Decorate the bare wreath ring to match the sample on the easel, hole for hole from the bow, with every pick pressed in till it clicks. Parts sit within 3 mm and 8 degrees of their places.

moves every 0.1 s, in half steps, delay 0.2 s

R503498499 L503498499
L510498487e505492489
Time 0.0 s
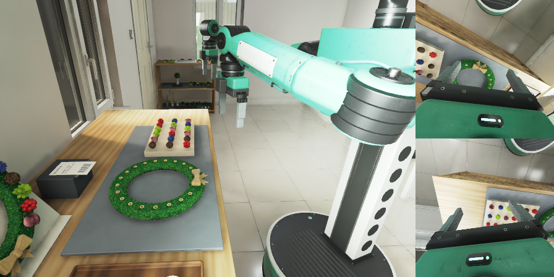C525 R501554548501600500536500407110e571538596 L518560415500600500536500407110e566525339

L522498471e516476470
Re500494500 L537496450e531476449
L551492432
L560496422
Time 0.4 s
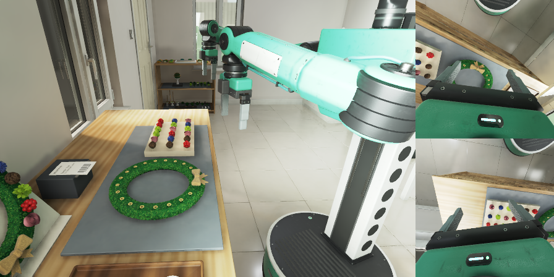C525 R501554548501600500536500407110e571537596 L521560410500600500536500407110e570521332

L561494420
L561496420
L559498419
L557500418
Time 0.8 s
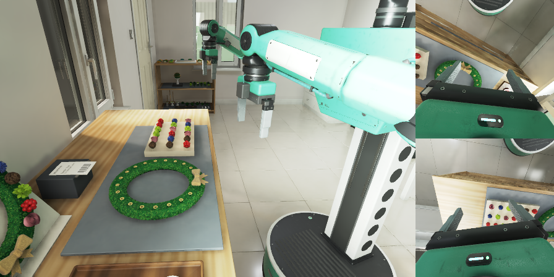C525 R501554548501600500536500407110e571538596 L532559396500600500536501407110e579521320

L560500417
L562500418
L561500420
L561498420
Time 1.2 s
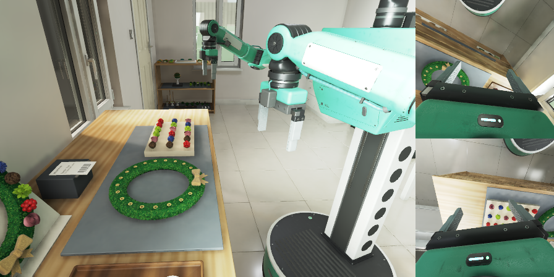C525 R501554548501600500536500407110e571538596 L544559379500600500536501407110e595523306

L562496418
L563496416e600494458
L563496416
L562494418
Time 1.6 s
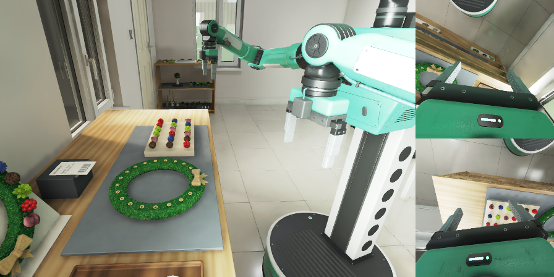C525 R501554548501600500536500407110e571538596 L556559362500600500536500407110e614524295

L562496418
L562498418
L562498418
L563498419
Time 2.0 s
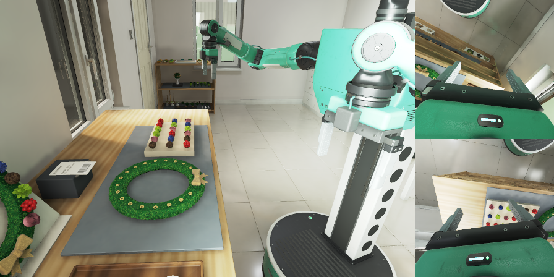C525 R501554548501600500536500407110e571538596 L570559342500600500536501407110e643524288

L563498419
L554500430
L541498445
L524498468
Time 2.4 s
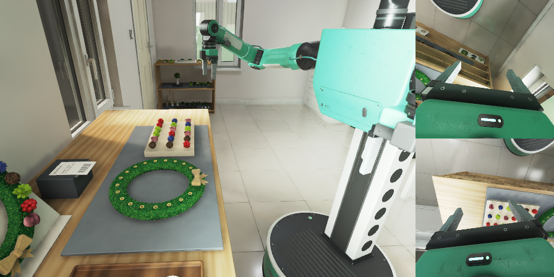C525 R501554548501600500536500407110e571538596 L583559326500600501536501407110e665523288

L511498486
hold
L502500501
hold
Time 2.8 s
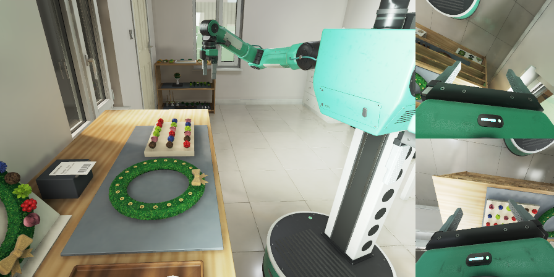C525 R501554548501600500536500407110e571537596 L585558321500600500536500407110e670523289

hold
hold
L504498500
hold
hold
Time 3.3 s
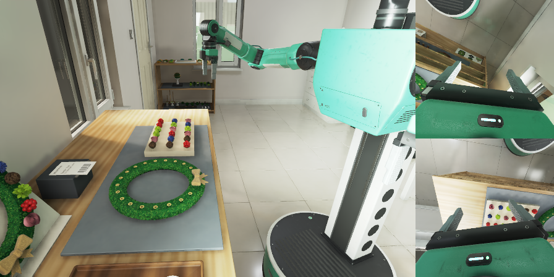C525 R501554548501600500536500407110e571538596 L586559321500600500536500407110e670523289

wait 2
R503498499
R503502495
R504506490500498500500
R501510487498496499500e495504497
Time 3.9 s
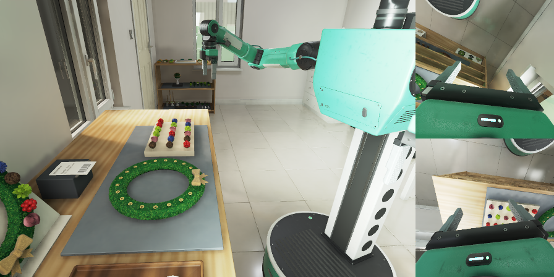C525 R501554547501600500536500407110e571537596 L586559321500600500536500407110e670523289

R502514482497496501500e493512493
R501516475496496500500e491512495
R503520469496494500500e490510494 L502498501
R501522463496492500500e486510492
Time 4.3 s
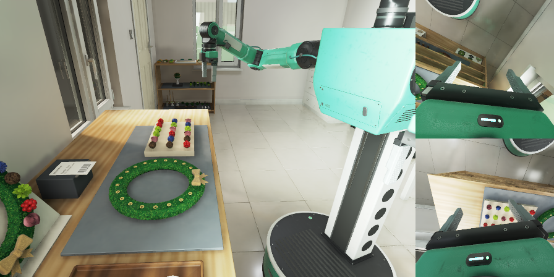C525 R501557544501600499538499407110e570539595 L586559321500600500536500407110e671522289

R502524459496490500500e483512490
R502526454496490500500e481514489
R503524448496490500500e478514486
R505524442496488500500e474512484
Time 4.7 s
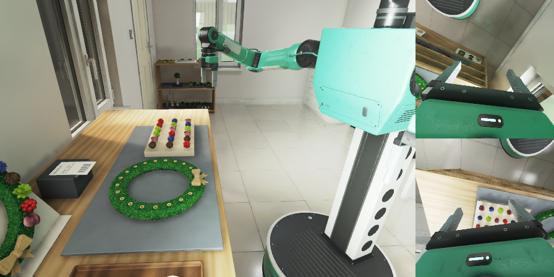C525 R501562536502600496543496410110e567541594 L586559322500600500536500407110e670523289

R505526438496486500500e472514481
R507524434496484500500e470512480
R509522431495484501500e469510478
R512522430495484501500e466508479
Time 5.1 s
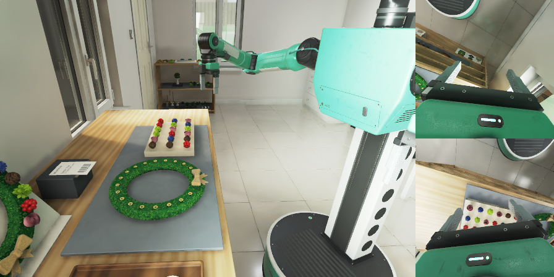C525 R501568524503600494551493414110e562544590 L586558321500600500536500407110e670522289

R512518430497482501500e462504477
R515516429497482501500e462500474
R517514431497482501500e462494474
R521512435499482502500e463490475
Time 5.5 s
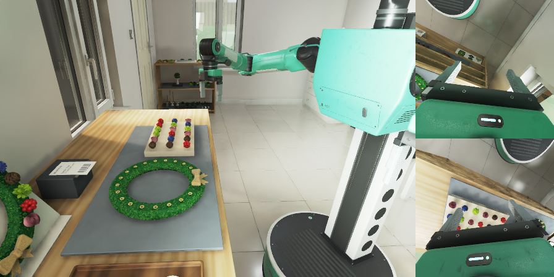C525 R503572509503600492562492422110e555545586 L586558321500600500536500407110e670523289

R520510440501482503500e463488475
R522510445501482503500e465484476
R521510450501482503500e468482476
R523506455502484501500e470480477
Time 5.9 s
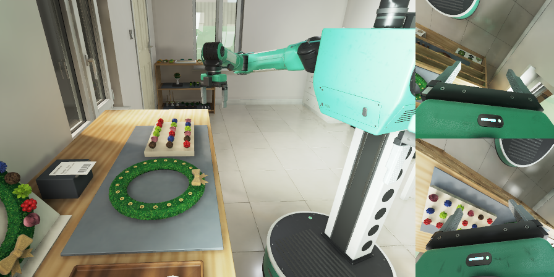C525 R507575495503600493572493431110e547543581 L586558321500600500536500407110e670523289

R521506461503486502500e470476477
R522506469503486502500e474476482
R518504474503488502500e477476484
R518504478503490502500e480478483
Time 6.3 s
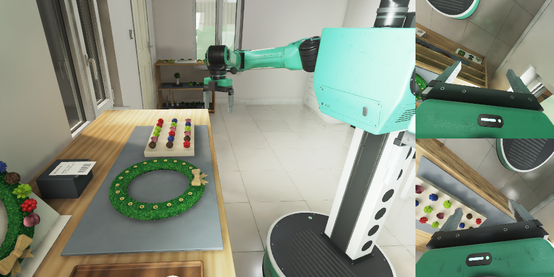C525 R511577486502600495579495439110e541539576 L586559321500600500536500407110e671522289

R517504484503490502500e483478485
R515504488503492502500e486480489
R511502490503494502500e487484490
R509502494503496502500e489486491
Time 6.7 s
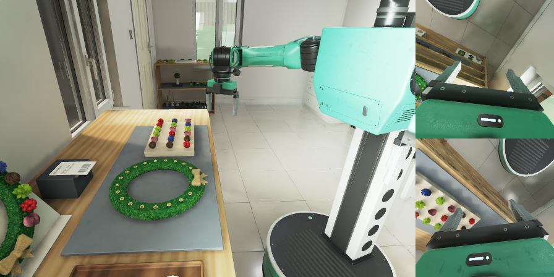C525 R515579482501600498584498445110e537534573 L586559321500600500536500407110e671522289

R507500497502496501500e493490493
R505500499e496496495
Re498498496
hold
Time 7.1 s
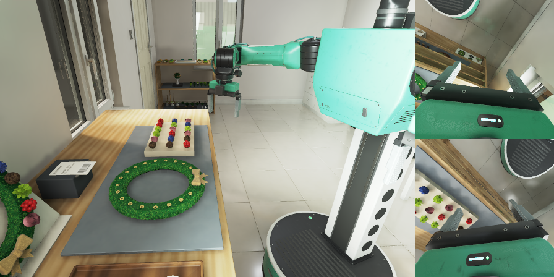C525 R516579480500600500585500448110e535531571 L586559321500600500536500407110e670523289

hold
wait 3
R503498502
hold
hold
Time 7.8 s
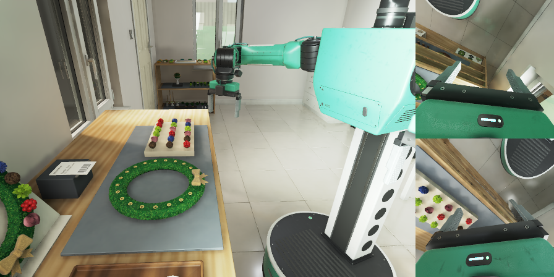C525 R516579480500600500586500448110e535530571 L586558321500600500536500407110e671522289

hold
B504500500
B514500500
B528500500
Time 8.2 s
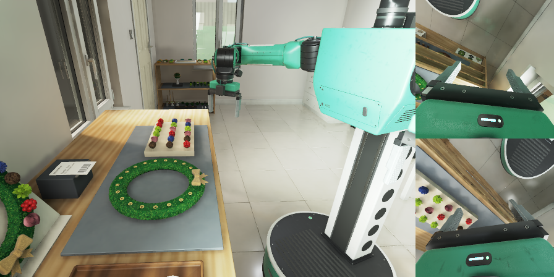C525 R516579480500600500585500448110e534530571 L586558321500600500536500407110e670522289

B541500501
B549500501
B553500501
B553500500
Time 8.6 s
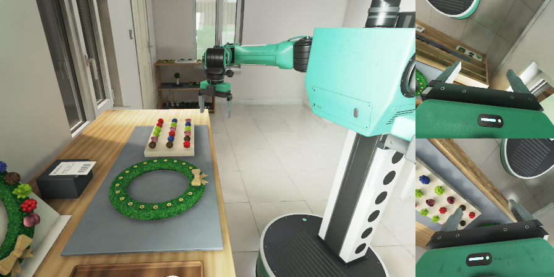C525 R504579475500600500586500448110e525530567 L574558317500600500536500407110e661522285

B549500500
R505496503 B541500500
B529500501
B515500500
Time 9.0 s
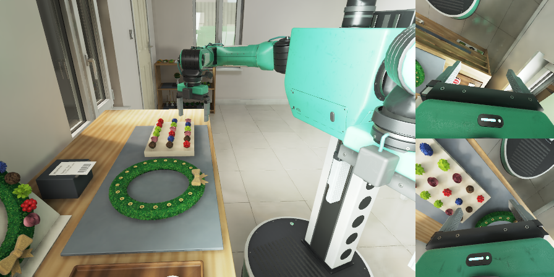C525 R484579468500600500586500448110e505530560 L553559309500600500536500407110e641522278

hold
hold
hold
hold
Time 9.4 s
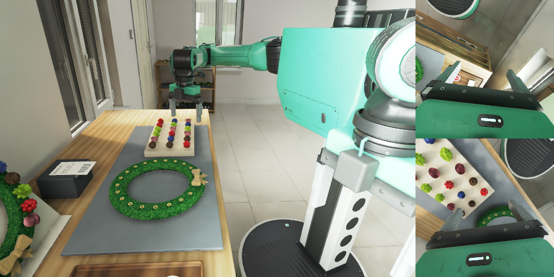C525 R480579466500600500586500448110e498530557 L549558307500600500536500407110e634522275

R497512501500500500460
R501520503500500500460 L502498501
R502532504500500500460
R501542503500500500460
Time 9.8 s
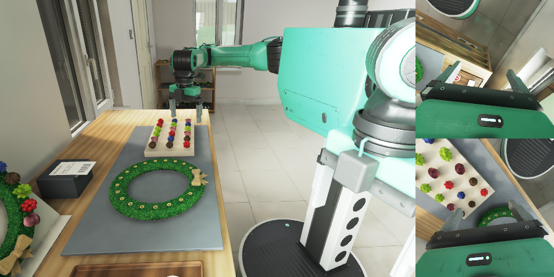C525 R479581466500600500586500448100e497530557 L548559307500600500536500407110e634522275

R501548503500500500472
R501548503
R501548503
R501546503
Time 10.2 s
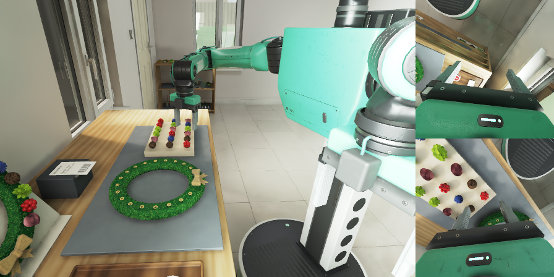C525 R479590466501600500586500448070e498533557 L549558307500600500536500407110e634522275

R502536501
R502526501
R502512501
hold
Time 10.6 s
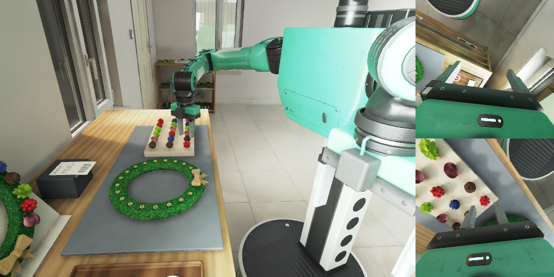C525 R479599466501600500586500448042e499537557 L549558307500600500536500407110e634522275

hold
hold
R502516501
R502534501
R503540502
